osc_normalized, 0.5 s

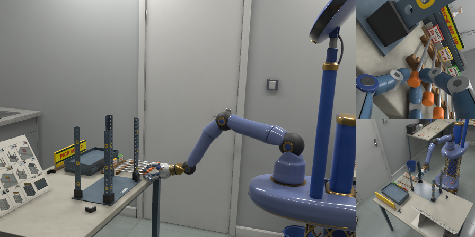R 806 -77 24, 96 3 -28, 17 -86 48, 16, tips 0 -17 147, 12 7 147, -15 9 147. Base. Camera 7 1725 738, 32 -93 -20, -94 -33 3

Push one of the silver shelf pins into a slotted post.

[0.000, 0.000, 0.000, -0.003, -0.007, 0.000, 0.84, 0.000, 0.153, -0.081, -0.150, -0.089, -0.135, 0.180, -0.107, -0.127, 0.000, 0.000, 0.000]
